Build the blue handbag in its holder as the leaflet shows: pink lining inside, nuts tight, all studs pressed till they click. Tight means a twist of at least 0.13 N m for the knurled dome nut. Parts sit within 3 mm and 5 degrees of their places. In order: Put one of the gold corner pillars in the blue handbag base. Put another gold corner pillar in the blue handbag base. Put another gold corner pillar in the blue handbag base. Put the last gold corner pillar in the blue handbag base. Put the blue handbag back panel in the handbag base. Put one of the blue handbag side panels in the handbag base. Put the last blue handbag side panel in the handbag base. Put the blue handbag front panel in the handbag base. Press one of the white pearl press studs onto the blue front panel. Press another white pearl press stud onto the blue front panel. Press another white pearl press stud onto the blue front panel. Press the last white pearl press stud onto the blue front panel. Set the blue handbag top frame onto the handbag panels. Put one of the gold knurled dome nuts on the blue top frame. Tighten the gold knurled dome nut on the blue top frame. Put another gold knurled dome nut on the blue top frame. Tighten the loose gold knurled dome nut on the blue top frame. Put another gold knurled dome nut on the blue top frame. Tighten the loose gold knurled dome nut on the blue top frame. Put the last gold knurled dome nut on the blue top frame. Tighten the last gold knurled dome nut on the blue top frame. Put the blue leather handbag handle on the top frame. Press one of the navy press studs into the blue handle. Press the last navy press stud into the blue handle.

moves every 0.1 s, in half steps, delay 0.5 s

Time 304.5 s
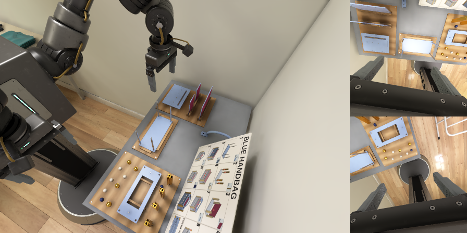C555 R423608283500600500446500416110e401530225 L491608359500600500446500416110e456521410

hold
R500496500 L500496500
R500488500e500488500 L500488500e500488500
R500476500e500476500 L500476500e500474500
R500464500e500464500 L498462499e500462500
R498454499e497456501 L498452499e498458499
R498446499e494450501 L500446500e496452500
R500448500e497452501 L500448500e496452500
R500452500e499454502 L500452500e498454499
R499460502e502458501 L498460499e502458501
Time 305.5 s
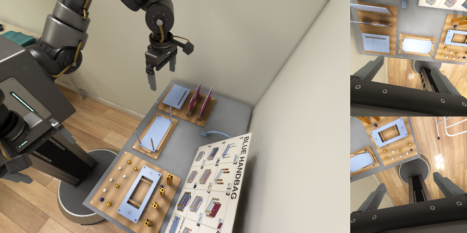C555 R423605283500600500446500416110e401528225 L491605359500600500446500416110e455519410

R500458500e502458501 L500460500e502458501
R500456500e500456500 L500456500e500456500
R498456499e500458500 L500456500e500456500
R498458499e500458500 L498458499e500458500
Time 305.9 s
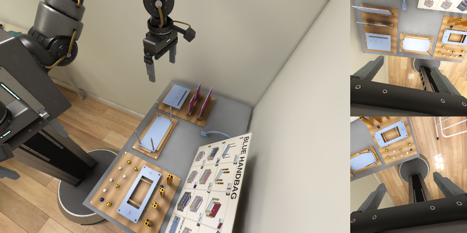C555 R423594283500600500446500416110e400516225 L491594359500600500446500416110e455507410

R500460500e500458500 L498460499e502460501
R500458500e500458500 L500458500e502458501
R500456500e500456500 L500456500e500456500
R500456500e500456500 L500456500e500456500
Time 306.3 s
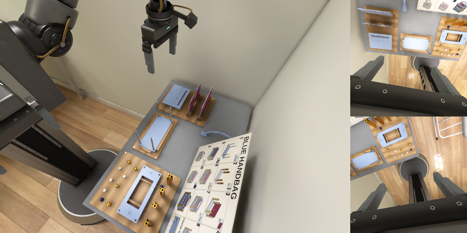C555 R423586283500600500446500416110e400509225 L491587359500600500446500416110e455501410

R498458499e500458500 L500458500e500456500
R498458499e500458500 L500458500e500458500
R500458500e500458500 L500458500e500458500
R500462500e503460499 L498462499e502460501
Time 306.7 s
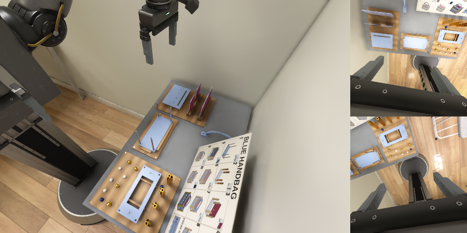C555 R423578283500600500446500416110e400501225 L491578359500600500446500416110e455492410

R500470500e507464500 L498470499e506462502
R500482500e506478499 L500482500e506476502
hold
hold
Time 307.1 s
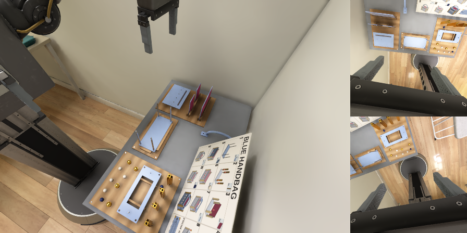C555 R423568283500600500446500416110e400490225 L491568359500600500446500416110e455482409

hold
hold
hold
B497500500
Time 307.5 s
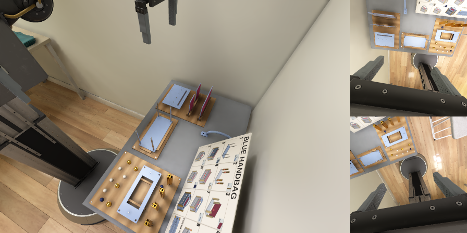C555 R423563283500600500446500416110e401485225 L491563359500600500446500416110e456476410

B489500500
B482500500
R492498505 B483500500
hold
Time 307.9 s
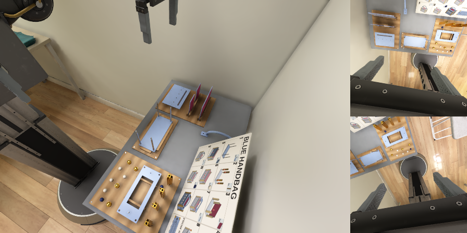C555 R423563283500600500446500416110e401485225 L491563359500600500446500416110e456476410

hold
hold
hold
hold
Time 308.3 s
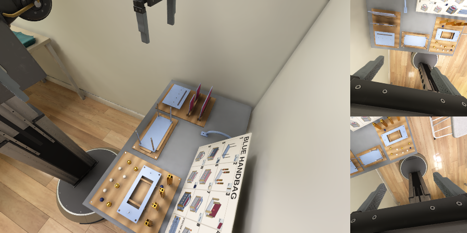C555 R420563285500600500446500416110e396485228 L488563361500600500446500416110e451476413

hold
hold
hold
hold
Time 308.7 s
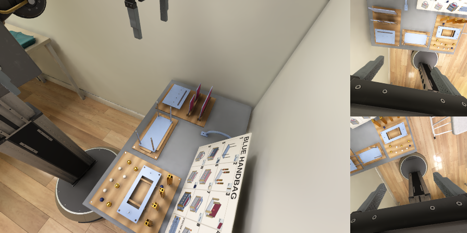C555 R418563286500600500446500416110e396485229 L486563362500600500446500416110e451476413

L505502496
hold
R496500495
R486498481e478486483
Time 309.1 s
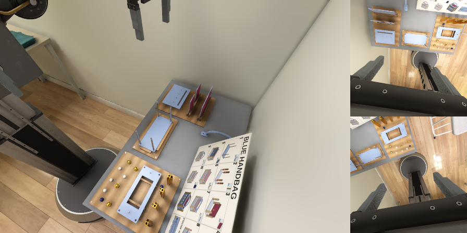C555 R417563287500600500446500416110e396485229 L486563363500600500446500416110e451476413

R476498459e455472466
R465498428e431466444
R456500405e426482422
R450500397e426500412
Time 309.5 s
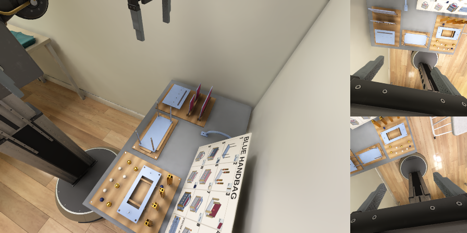C555 R419563286500600500446500416110e396485228 L487563362500600500446500416110e451476413

R448500396e425510409
R450498399e422512417
R456498410e421510430
R467498433e431500456
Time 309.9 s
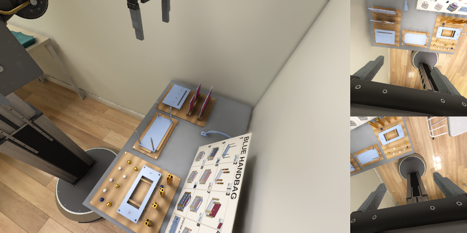C555 R414563279500600500446500416110e388481222 L486563363500600500446500416110e451476413

R478500457e448492481
R491498480e473490494
hold
R502500501
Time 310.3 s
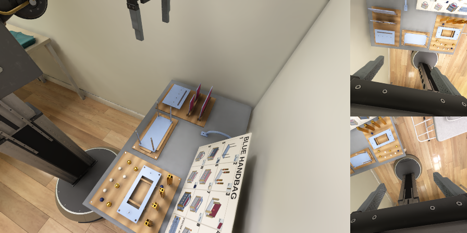C555 R404563258500600501446501416110e372482204 L486563362500600500446500416110e451476413

hold
hold
hold
L500502500497502501500
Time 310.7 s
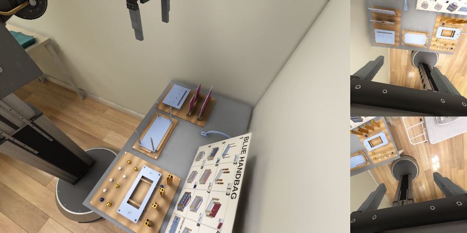C555 R399563248500600500446501416110e361482198 L486563362500600500446500416110e450476413

L499506502493506503500
L499508502490512505500
L499512502487516506500
L499516502484520506500
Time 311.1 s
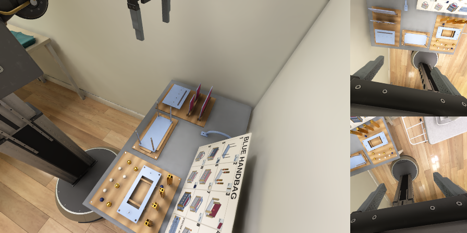C555 R400563248500600500446500416110e361481198 L486563362500600500446500416110e451476413

L497518501479524508500e503534540
L497520498474528507500
L496524495470532507500
L495526492463536505500
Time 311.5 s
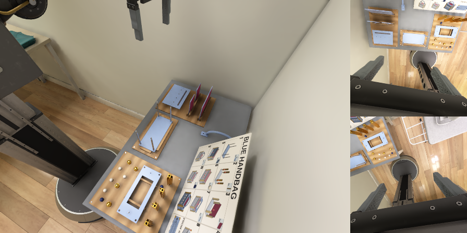C555 R399563248500600500446500416110e361481198 L486564362498600496443496418110e451478416

L496528488458540502500e506574558
L494532484455544500500e507580556
L492532479450546496500e509592553
L489532472444546490500e505602551
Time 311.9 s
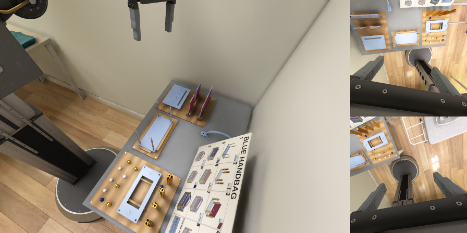C555 R399563248500600500446500416110e361481198 L486567362491598483431482430110e452485424

L489532465440548486500e508614548
L488530459436548481500e510620537
L486530451430548476500e511630528
R500500500 L485528445427544472500
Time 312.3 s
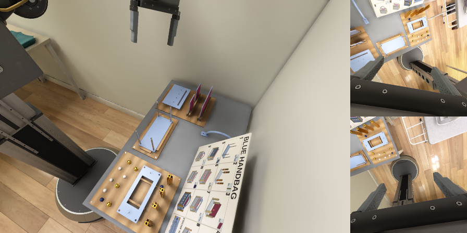C555 R399563248500600500446500416110e361481198 L485573360481590460416465459110e453500435

L494540451443526478500e508626505
Re496500502 L505562463473502494500e509612496
L510582466498486511500e512600484
L507590452506486516500e528594468
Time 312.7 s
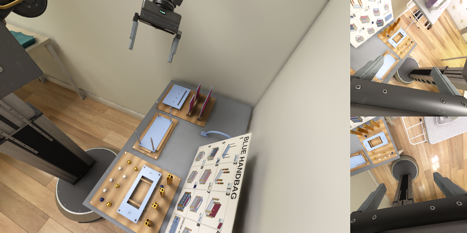C555 R399563248500600500446500416110e361481198 L483580353470570435406465505110e455522444

L496600443511492519500e534588455
L493590441515496514500e541568448
L485584434519500512500e544558438
L476578430522506507500e551548428
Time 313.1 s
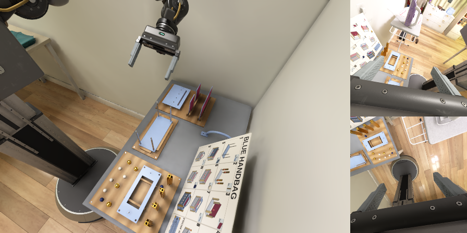C555 R400563248500600500446500416110e361482198 L481588345464546419407485533110e457546446

L472574430522510502500e555536421
L471568434525514497500e556522417
L474562441528516494500e558508409
L481556448529518488500e554496409
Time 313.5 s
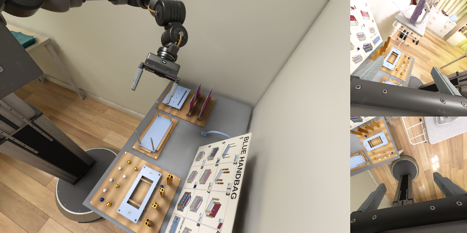C555 R400563248500600500446500416110e361481198 L481607334464547420407473526110e463564438

L486552458531518484500e551484409
L494544468532518480500e548474410
L502538478531518477500e543464414
L513532487531516474500e538460415
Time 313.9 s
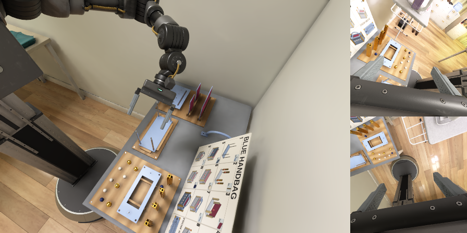C555 R399563248500600500446500416110e361481198 L476622320457558430410466527110e474572422

L524524496530516472500e533452419
L534516503528514471500e528446427
L541510507528514471500e522442433
L543504511527512470500e517446437
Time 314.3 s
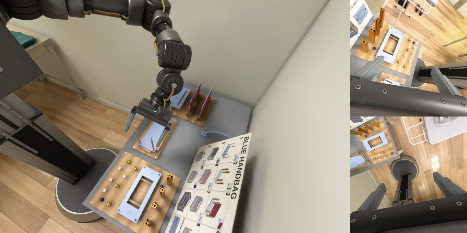C555 R400563248500600500446500416110e361481198 L473633311456574449410469532110e484570404

L546498513524510470500e512448444
L548492514522508474500e508452450
L547488516518506476500e507456459
L541488514516506479500e503458466
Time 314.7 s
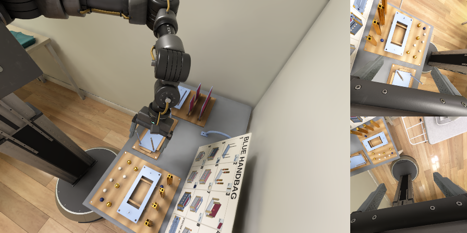C555 R399563248500600500446500416110e361481198 L477638309467590471409479536110e491560388

L536488514515504481500e502468471
L528488508510504485500e501474479
L520490506506502490500
L511494505504502493500
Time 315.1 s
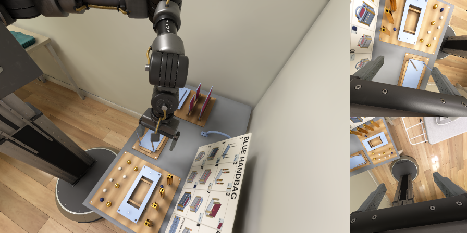C555 R399563248500600500446500416110e362481198 L488638312486599490409491541110e494548375

L505498503
hold
hold
hold
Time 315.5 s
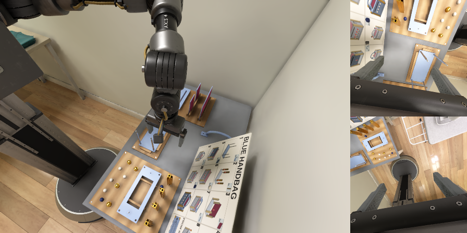C555 R399563248500600500446500416110e361481198 L495636314498600499410499543110e494542371

L502512482500500500489
L503526462500500500463
L505548432
L507564412500500500460
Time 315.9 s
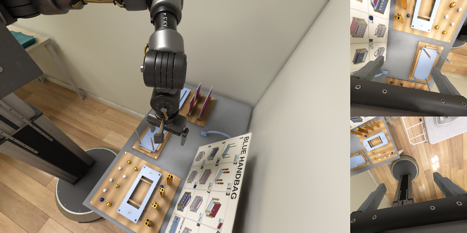C555 R399563248500600500446500416110e361481198 L496635315500600500410500544110e494542370

L509574397500498500463
L508572398498498499467
L504556419498500499500
L503538447
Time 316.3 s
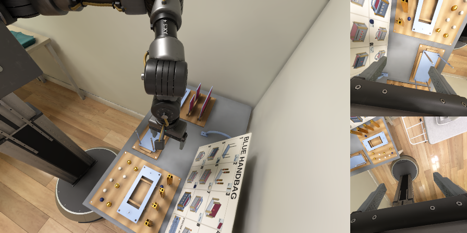C555 R399563248500600500446500416110e361481198 L496639310500600500410500544090e494544367

L503518473
hold
hold
L500500500
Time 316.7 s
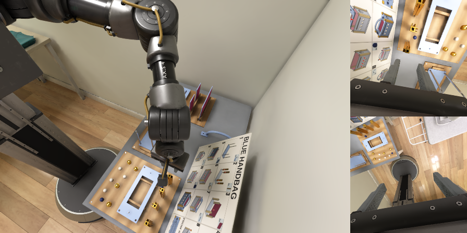C555 R400563248500600500446500416110e361481198 L498653291499600500410499543036e490554346

hold
L500506500
L499518502
L498532503500498500500
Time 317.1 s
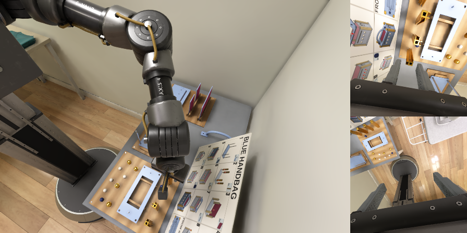C555 R399563248500600500446500416110e361481198 L498656286500600500410500543036e487558338

L498542503e493522493
L500544504
L498538503
L499526502
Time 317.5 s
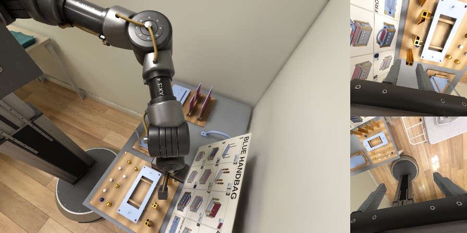C555 R399563248500600500446500416110e361481198 L498657286500600500410500543036e487558338

hold
L500502500498500499464
hold
hold
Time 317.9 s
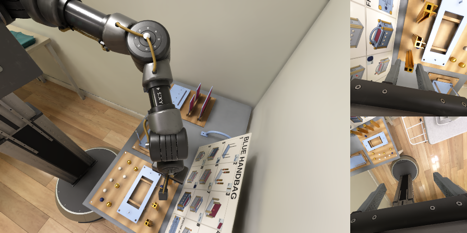C555 R399563248500600500446500416110e361481198 L498666287500600500409500542036e485564337

hold
hold
hold
L500490500
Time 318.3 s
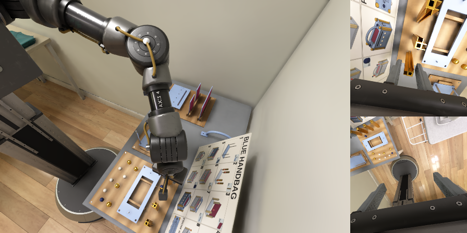C555 R399563248500600500446500416110e361481198 L498668286500600499409500542025e485565336

L500474500
L500446500
L501416503
L496406521
L488420552502500501500
L483442586e528454587
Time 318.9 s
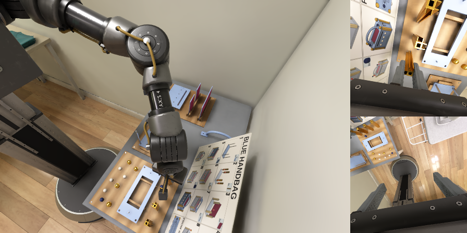C555 R399563248500600500446500416110e361481198 L498667286500600499409500542017e485565337

L479460610e524462611
L477472621e518472616
L475474624
L476472622
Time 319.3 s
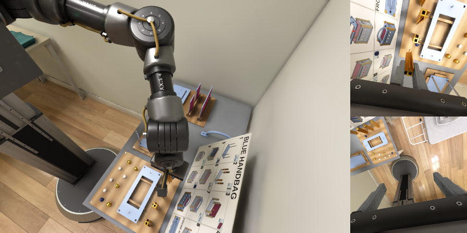C555 R399563248500600500446500416110e361481198 L498653288501600499409501542017e489555342

L474474626
L475472624
L475472624
L475474624
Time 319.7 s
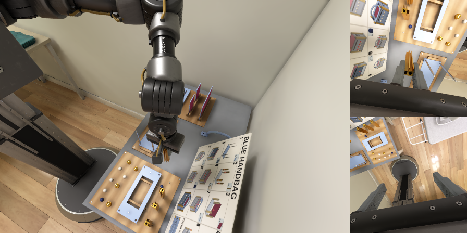C555 R400563248500600500446500416110e362481198 L494643310501600499409501542017e494546368

L475474624
L476474620
L476474615
L481478597
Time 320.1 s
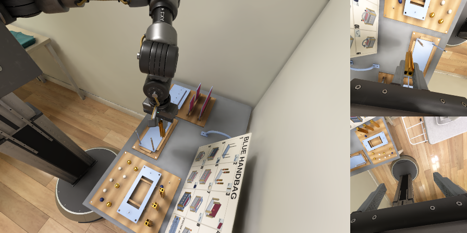C555 R399563248500600500446500416110e362481198 L489637335501600499409501542017e491543394

L486486570500502500500
L491492540
L498496515
hold
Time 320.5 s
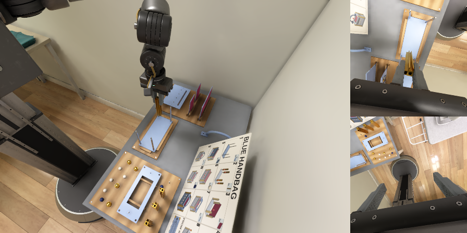C555 R400563248500600500446500416110e362481198 L484632360500600499409501542017e481542420

hold
hold
L499508502
L501518503
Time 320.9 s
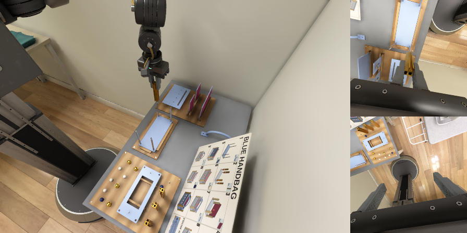C555 R399563248500600500446500416110e362481198 L481629372500600499410501543017e474542430

L501524503
L501524498
L500526500
L500532500e508506491
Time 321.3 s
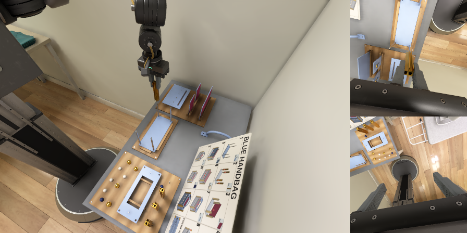C555 R399563248500600500446500416110e362481198 L482629372500600499410501543017e474542429

L500552500e509514487
L500574500e512524481
L500588500
L500588500
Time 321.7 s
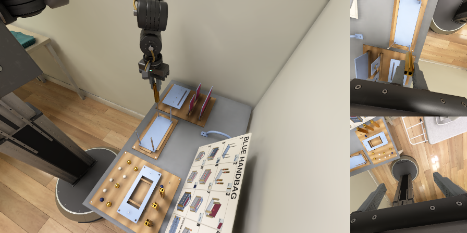C555 R399563248500600500446500416110e362481198 L482634373500600499410501543017e474544429

L500580500
L497568501
L497550501
L500532500
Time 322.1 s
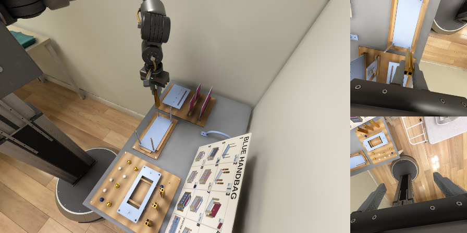C555 R399563248500600500446500416110e361481198 L482644373500600500410500543017e476547426

L500514500
hold
hold
L500500500500500500518
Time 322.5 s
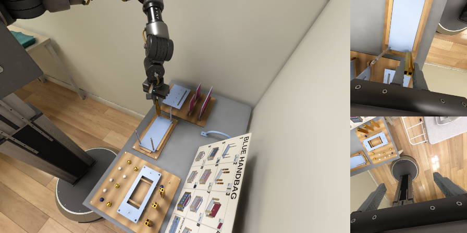C555 R400563248500600500446500416110e361481198 L482662373500600499410500543017e479555422

hold
hold
hold
hold
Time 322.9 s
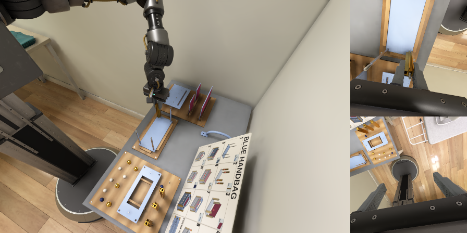C555 R399563248500600500446500416110e361481198 L482664373500600499410501543017e479556421

hold
L498490499
L500470500
L500440500
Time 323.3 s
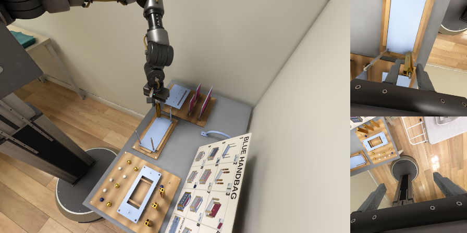C555 R399563248500600500446500416110e361481198 L482665373500600499410501543035e479556421

L498412499e490456522
L501412477
L505436437
L508468398
L513488373
L513498361e559498360
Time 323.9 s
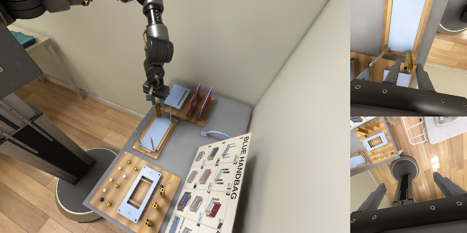C555 R400563248500600500446500416110e361481198 L482656373500600499410501543035e477551425

L513504361502500501500e548502355
L512508363e535504361
L511512364e522512362
L511518364e510516362
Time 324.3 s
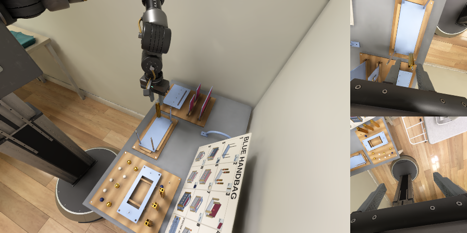C555 R399563248500600500446500416110e361481198 L483645362501600499410501543035e483548416

L511524364e500522367
L511526364e490522368
L511526364
L513524366
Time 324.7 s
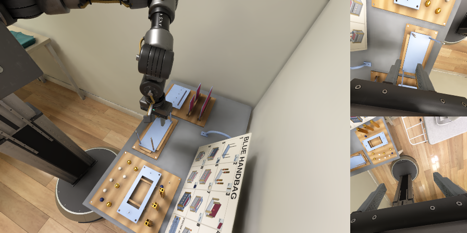C555 R399563248500600500446500416110e361481198 L486646331500600500410500543035e493549380

L512522370
L511520391
L509516420
L507510452
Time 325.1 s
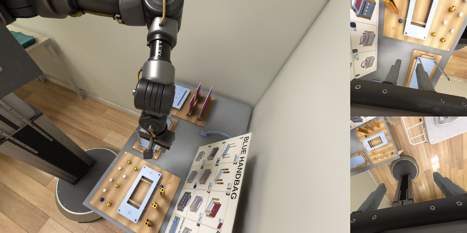C555 R400563248500600500446500416110e361481198 L488651303500600500410499543035e492553353

hold
hold
L501500503
hold
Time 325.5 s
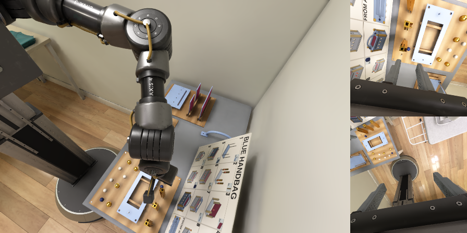C555 R399563248500600500446500416110e361481198 L490656279499600500410499543035e484558330

hold
L501510498
L502524501
L502538501500498500500
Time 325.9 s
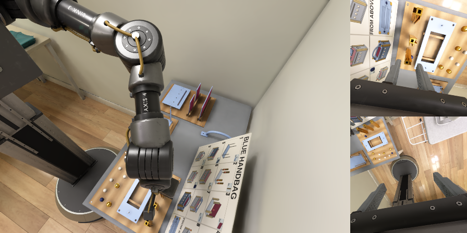C555 R399563248500600500446500416110e361481198 L490656275500600500410500543035e482559328

L502544501
L500542500
L502532501
L502520501
